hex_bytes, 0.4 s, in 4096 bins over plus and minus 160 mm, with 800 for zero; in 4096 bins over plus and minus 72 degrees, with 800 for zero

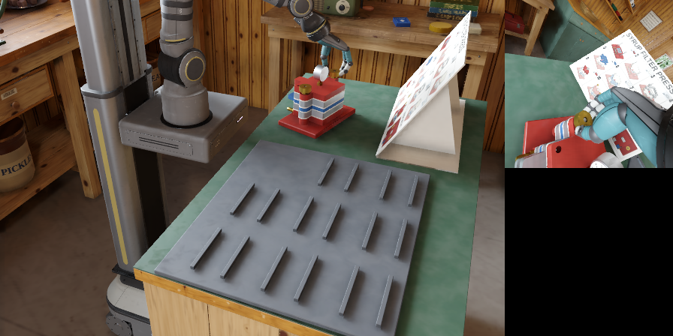R 223 532 1297, 0 100 0, 100 0 3, 23, tips 12 22 104, 17 58 105, 3 57 105. Base. Camera 657, 0 55 84, 100 1 0

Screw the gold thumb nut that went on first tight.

7F77FC80B8027FD93FE72800800800800800800800800800800800800
